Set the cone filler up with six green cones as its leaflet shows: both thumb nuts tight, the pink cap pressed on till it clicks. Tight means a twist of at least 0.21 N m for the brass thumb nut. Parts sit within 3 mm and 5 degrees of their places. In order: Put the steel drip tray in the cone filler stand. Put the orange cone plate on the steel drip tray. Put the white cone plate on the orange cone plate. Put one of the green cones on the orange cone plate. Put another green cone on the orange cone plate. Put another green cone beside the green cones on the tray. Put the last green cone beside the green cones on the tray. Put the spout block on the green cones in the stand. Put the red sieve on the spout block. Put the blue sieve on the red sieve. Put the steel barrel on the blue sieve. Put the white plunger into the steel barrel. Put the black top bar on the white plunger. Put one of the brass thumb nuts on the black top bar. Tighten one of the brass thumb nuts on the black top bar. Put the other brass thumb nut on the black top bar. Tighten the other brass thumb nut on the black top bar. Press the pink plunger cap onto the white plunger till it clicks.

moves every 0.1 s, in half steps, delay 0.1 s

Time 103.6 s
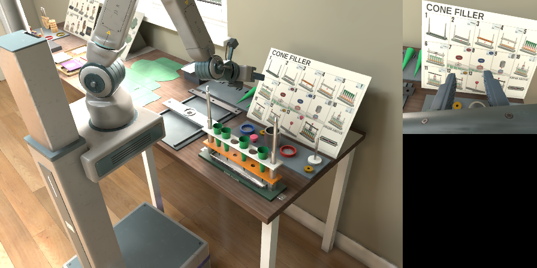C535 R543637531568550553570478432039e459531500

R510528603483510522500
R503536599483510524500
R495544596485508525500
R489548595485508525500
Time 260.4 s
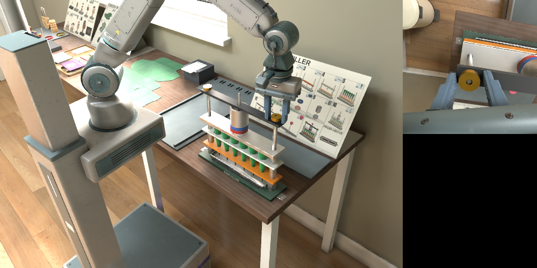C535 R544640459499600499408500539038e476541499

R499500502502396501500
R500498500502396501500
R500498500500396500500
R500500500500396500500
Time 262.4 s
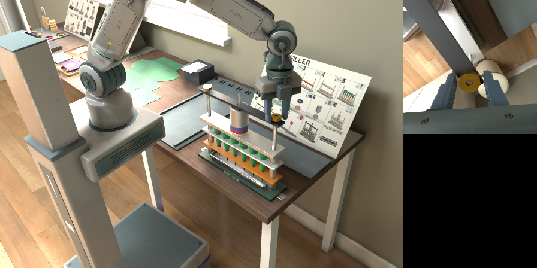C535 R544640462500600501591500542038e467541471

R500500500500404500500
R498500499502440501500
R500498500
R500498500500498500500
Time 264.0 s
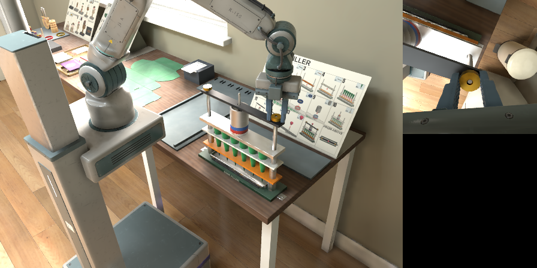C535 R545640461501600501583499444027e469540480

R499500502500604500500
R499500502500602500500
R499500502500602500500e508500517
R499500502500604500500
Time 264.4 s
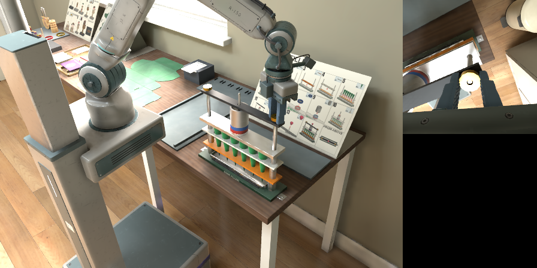C535 R546640460501600500519499402027e470539485

R499500502502604501500
R499500502502602501500
R499500502502602501500
R499500502502604501500
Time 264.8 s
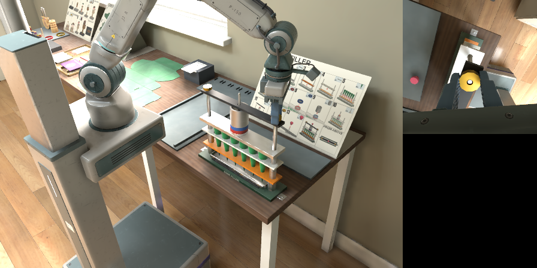C535 R546640459501600499444500417027e472539490

R499500502502604501500
R499500502500604500500
R499500502500602500500
R499500502500602500500
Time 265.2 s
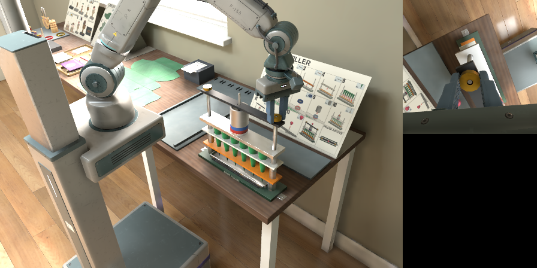C535 R545640459500600499402500482027e475540496

R499500502500604500500
R499500502500604500500
R499500502500602500500
R499500502500602500500e508508521
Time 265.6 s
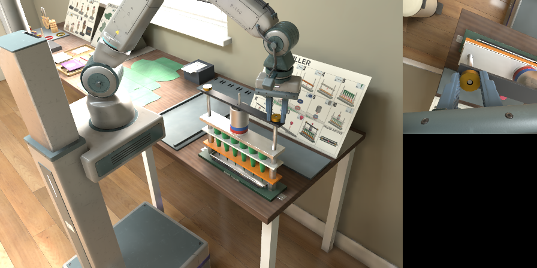C535 R543640459499600500418500557027e477542502

R499500502500604500500
R499500502500596500500
R499500502500560500500
hold
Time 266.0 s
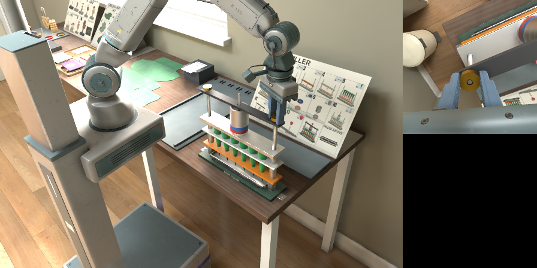C535 R543640460499600500475500597027e479544506

hold
R499500502500500500500
hold
hold
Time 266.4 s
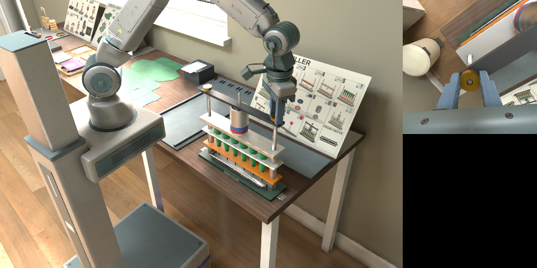C535 R543640460499600500480500598027e479544507

R499500502500498500515
R499500502500498500511
hold
hold
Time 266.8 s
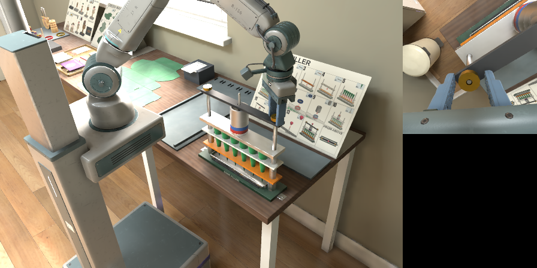C535 R543640460499600500479500598038e479544507

R501500498500492500500
R501500498500456500500
R500500500500418500500
R501500498500400500500
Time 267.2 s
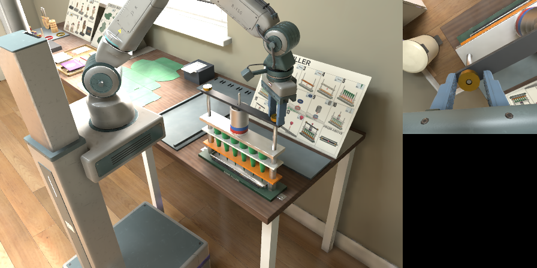C535 R543640460499600500458500591038e478543504

R500500500500396500500
R500500500500396500500
R500498500500398500500
R500500500500398500500
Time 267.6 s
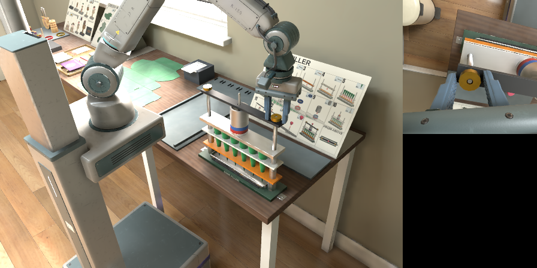C535 R544640459499600499406500534038e476541499

R500500500500396500500
R500500500502396501500
R499500502502398501500
R500500500500398500500
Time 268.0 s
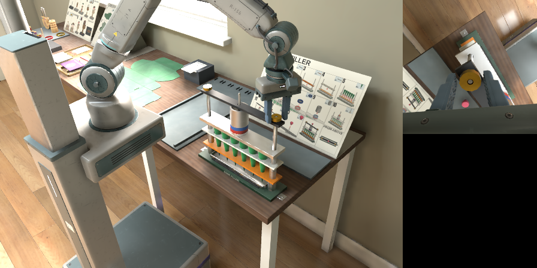C535 R545640459500600499409500458038e474540493

R500500500500396500500
R498500499500396500500e488496469
R500500500500398500500
R500498500500398500500
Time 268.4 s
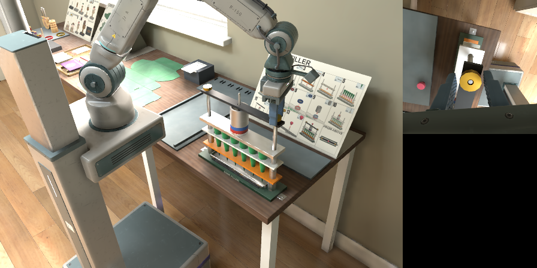C535 R546640460500600499466500406038e471540487

R500500500500398500500
R500500500500398500500
R500500500500396500500
R500498500500396500500
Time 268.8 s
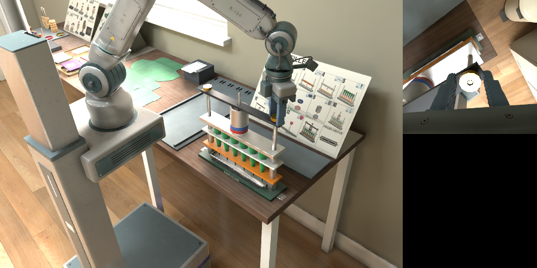C535 R546640461501600500542500409038e470540482

R500498500500398500500
R500500500500398500500
R500502500500396500500
R500500500500396500500
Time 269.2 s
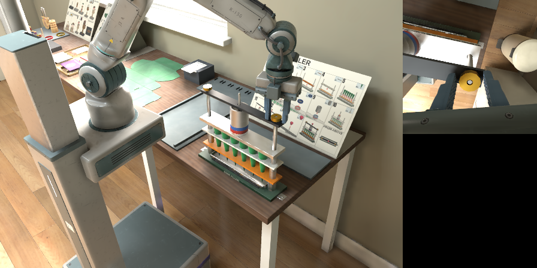C535 R545640462500600500594500466038e468540477

R499500502500398500500e490506468
R499500502500398500500
R498500499502396501500
R500500500502396501500
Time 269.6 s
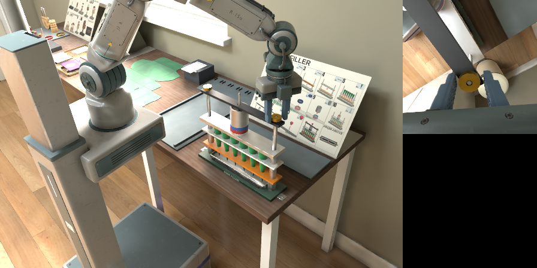C535 R544640462500600500591500542038e466542470

R500500500501404498500
R500500500501442498500
R500498500500480500500
R500500500
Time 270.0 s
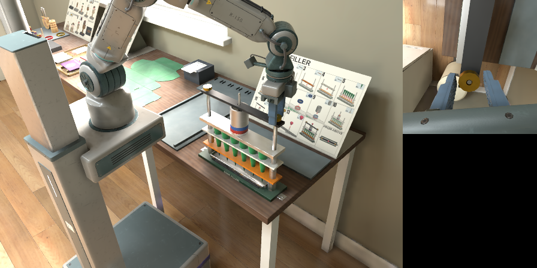C535 R543640461500600501554499584038e465543467

hold
hold
hold
R500500500500500500462
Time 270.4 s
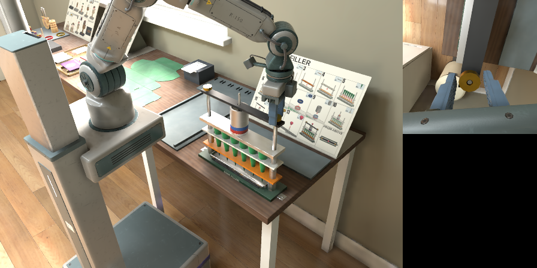C535 R543640461500600501554500584038e465543467

hold
hold
hold
R499500502500524500500
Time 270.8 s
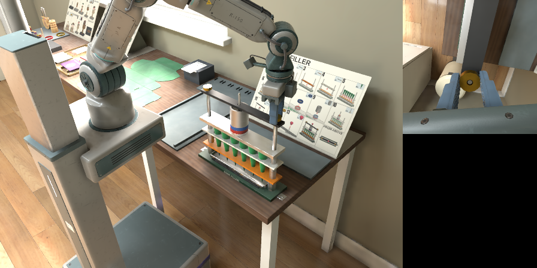C535 R543640461499600501554500584027e465543467

R499500502500566500500
R499500502500596500500
R499500502500604500500
R500500500500606500500
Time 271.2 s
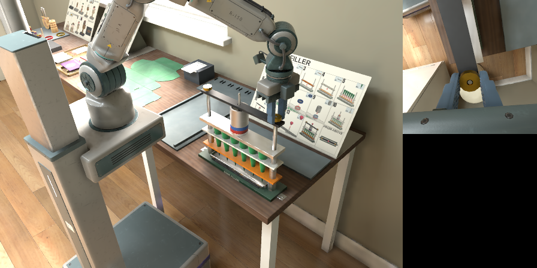C535 R544640462500600501593499536027e467541472

R500500500500606500500
R500500500500604500500
R499500502500604500500
R499500502500606500500
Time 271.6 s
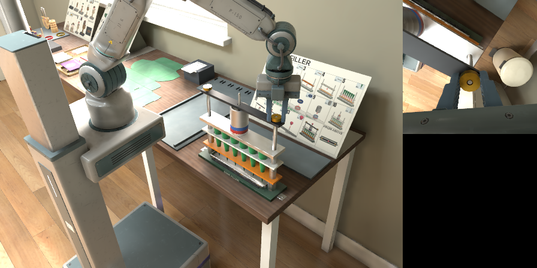C535 R545640462501600501591499458027e468540478

R499500502500606500500
R499500502500604500500e507498519
R499500502500604500500
R499500502500604500500
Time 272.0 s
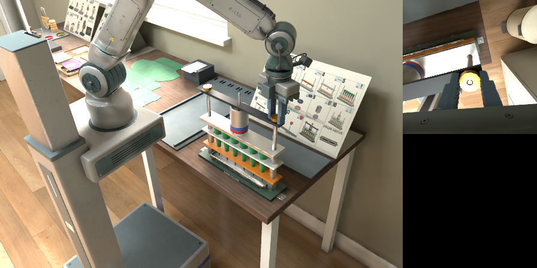C535 R546640461501600500533499406027e470539483

R499500502500604500500
R499500502502606501500
R499500502502606501500
R499500502500604500500
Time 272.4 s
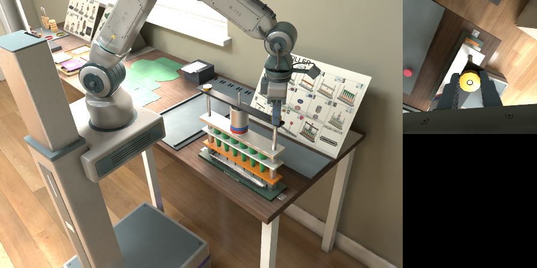C535 R546641459501600499456500410027e472539489

R499500502500604500500
R499500502502606501500
R499500502502606501500
R499500502500604500500
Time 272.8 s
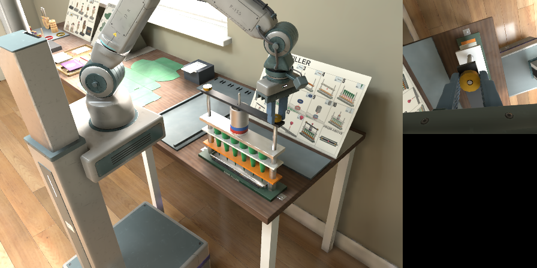C535 R545641459500600499405500469027e474540495

R499500502500604500500e507504521
R499500502500606500500
R499500502500606500500
R499500502500592500500
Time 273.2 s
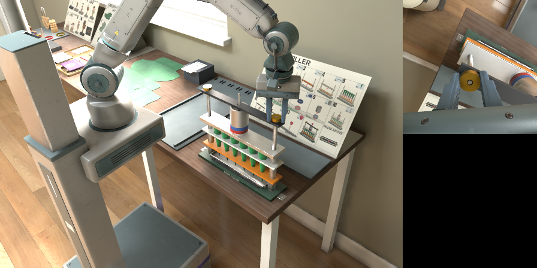C535 R544641459499600499412500547027e476542500

R499500502500568500500
R499500502500550500500
R501500502500546500500
R499500502500546500500
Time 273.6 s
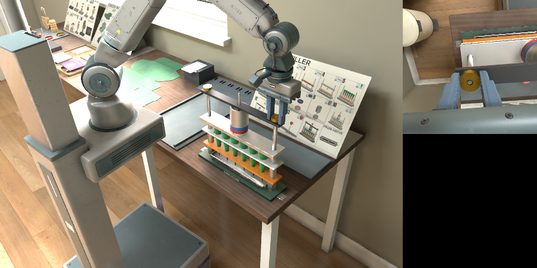C535 R543641459499600500441500581027e478543503

R499500502500546500500
R499500502500546500500
R499500502500544500500
R499500502500534500500
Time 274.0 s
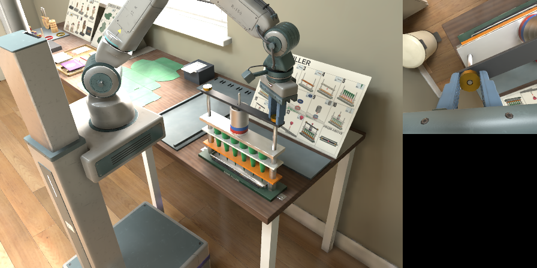C535 R543641460499600500472500596027e479544506

R499500502500516500500
R499500502500504500500
hold
hold
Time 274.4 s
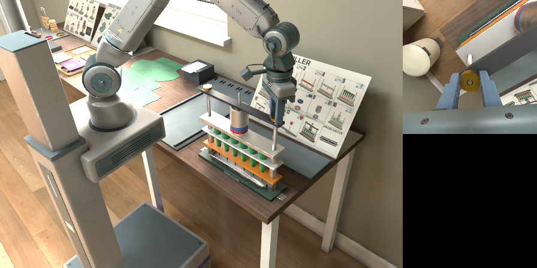C535 R543641460499600500480500598027e479544507

R499500502500498500514
R499500502500498500511
hold
hold
R501500498500476500500
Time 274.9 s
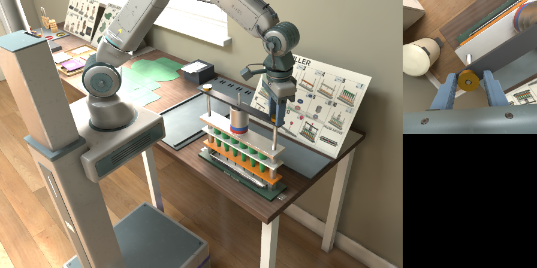C535 R543641460499600500479500598038e479544507

R501500498500434500500
R500500500500406500500
R500498500500398500500
R500500500500398500500
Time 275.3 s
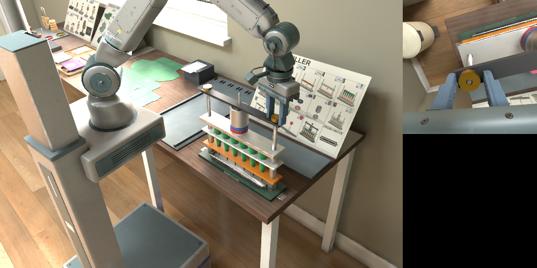C535 R543641459499600500433500574038e477542502

R500500500500398500500
R500500500500396500500
R500498500500396500500
R500498500500420500500
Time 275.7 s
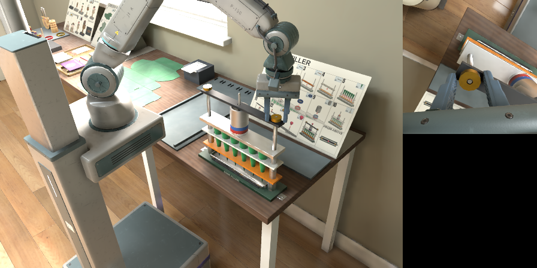C535 R544641459500600499400500505038e475541497

R500500500500462500500
hold
hold
hold
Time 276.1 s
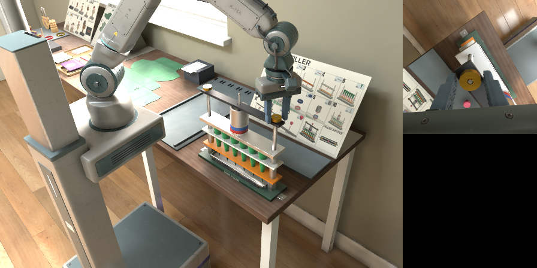C535 R545641459500600499402500479038e474540496

R498498499500502500462
hold
R500500500
hold
R500500500500512500500e500500494
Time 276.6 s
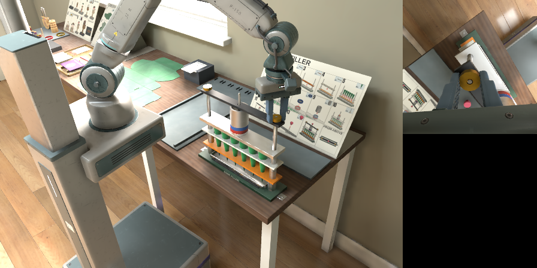C535 R545641459500600499402500479027e474540496

R500500500500532500500
R500500500500546500500
R500500500500552500500
R500500500500552500500
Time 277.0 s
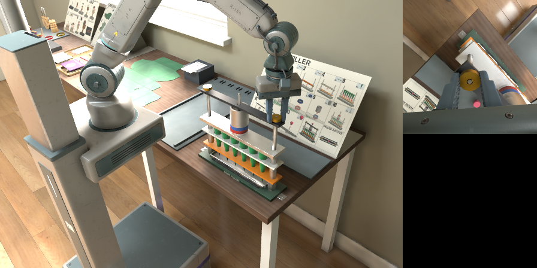C535 R544641459500600499400500505027e475541497

R500500500500552500500
R500500500500496500500
hold
hold
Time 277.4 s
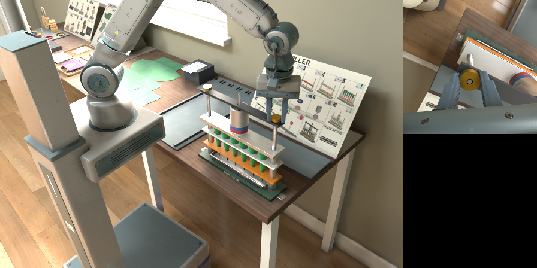C535 R544641459499600499402500519027e475541498

hold
hold
R500500500500506500500
R500500500500512500500
R500500500500512500500
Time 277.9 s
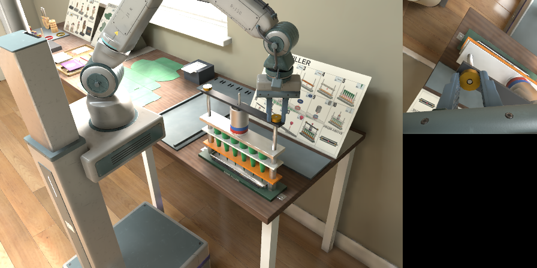C535 R544641459499600499402500520027e475541498

hold
hold
R500500500500502500517
hold
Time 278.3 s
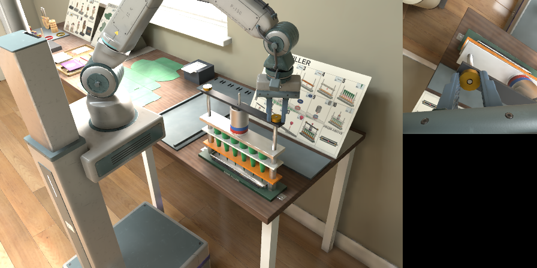C535 R544641459499600499403500523027e475541498

hold
hold
hold
hold
R500488500
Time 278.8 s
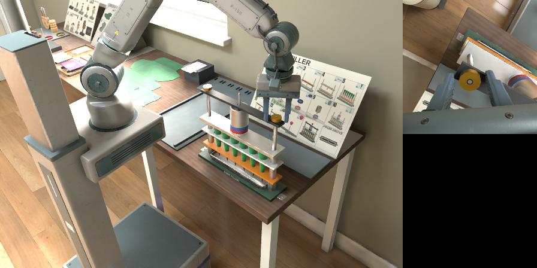C535 R544641459499600499403500524044e476541498

R499476502
R503468511500498500500
R507468525500496500500
R510476551500488500500
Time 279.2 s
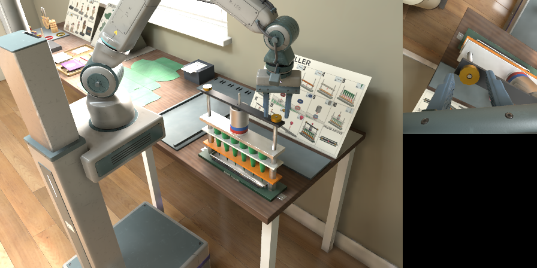C535 R544635460499600499403500523044e473539499

R510490574500482500500
R506512589500480500500
R499534596500482500500
R496550594500484500500
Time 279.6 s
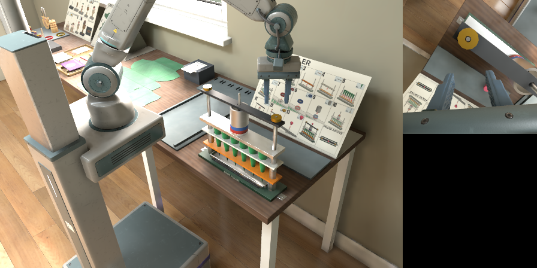C535 R546635477500600499400500510044e471538506

R491560587500486500500
R490568578502488501500
R489572574502490501500
R488576571500490500500
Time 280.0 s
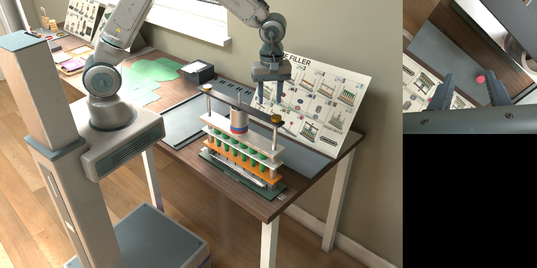C535 R545649496499600500400499500044e474540513

R486580571500490500500
R485582566500490500500
R485582560501490498500
R483586558501490498500
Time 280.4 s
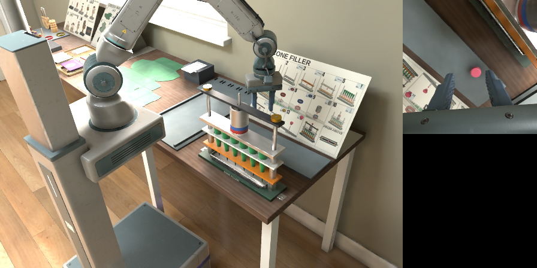C535 R542667511499600499400499492044e480547520

R484588554500490500500
R487586546500492500500e539546517
R491578533500494500500e537544511
R494558519e527536508
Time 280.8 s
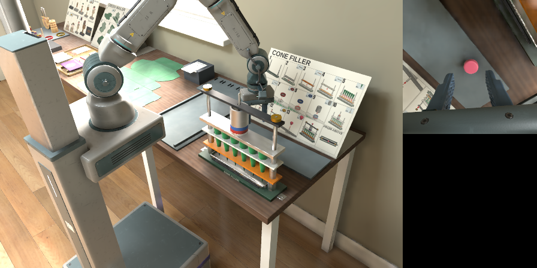C535 R539686521499600499401499485044e488556525

R499538512502498499500e517524505
R499518504e508510500
Re502502499
hold
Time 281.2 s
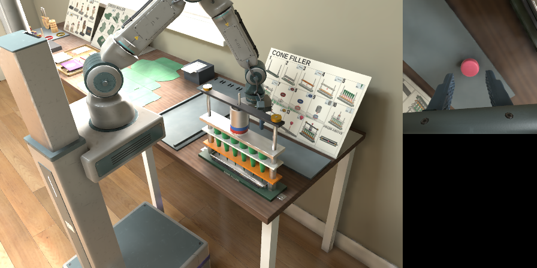C535 R538693523500600500401500484044e490560525

hold
R500512500
R500526500
R501542502
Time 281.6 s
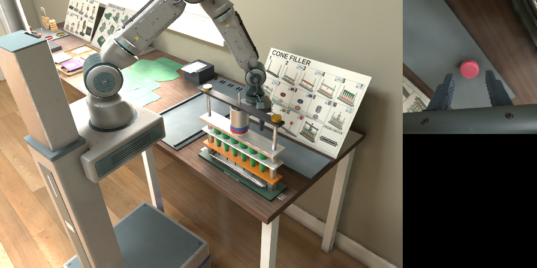C535 R538696523500600500401500484044e492561525

R501550502
R500544500
R501530498
R499516498
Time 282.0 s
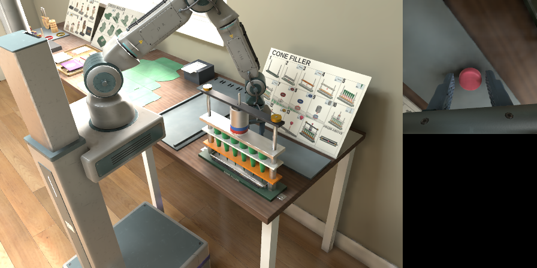C535 R538705524500600500401500484044e496568526

hold
R500500500
hold
R500500500500500500460
R500500500500500500460
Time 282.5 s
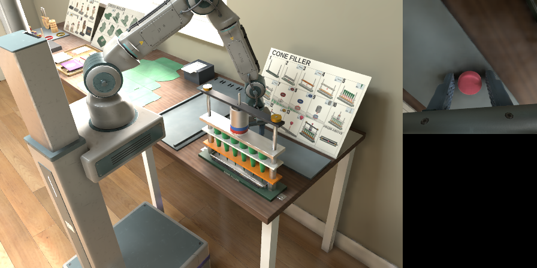C535 R538706523500600500401500484043e496569526

R500500500500500500469
hold
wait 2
R500488500
R500472500
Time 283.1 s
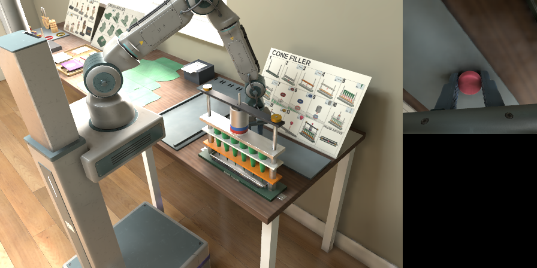C535 R538705523500600500401500484030e496568526

R499448498
R498428493
R496412486
R493406481
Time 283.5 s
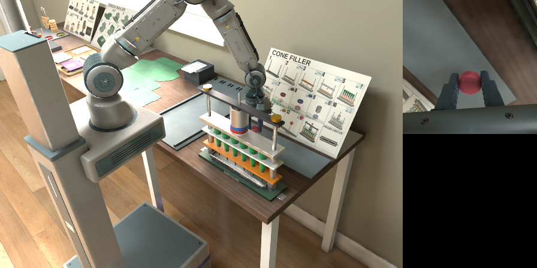C535 R538690522500600500401500484030e489557525

R491404474
R488404469e447440476
R487404465498500501500e445444474
R488406463
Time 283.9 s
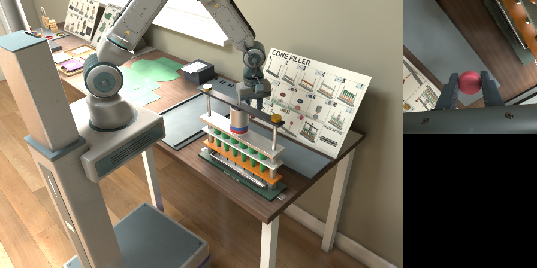C535 R535669515500600499401500484030e477544520

R486408463
R484408460
R483410458
R482412455
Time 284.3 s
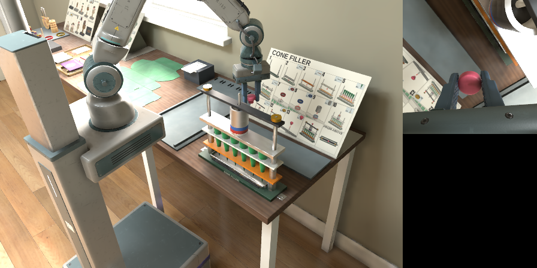C535 R532649507500600499401500484030e463534514

R480414453
R479416450
R476420447
R472424444
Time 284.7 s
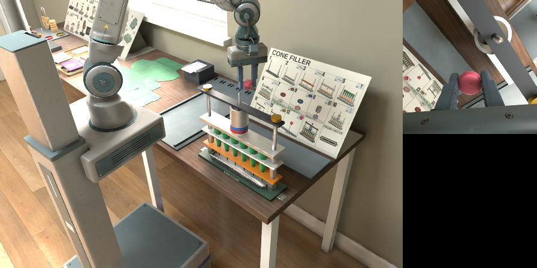C535 R527630496500600499401500484030e451527509

R472442444
R473464450
R481490465
R489506480500498500500
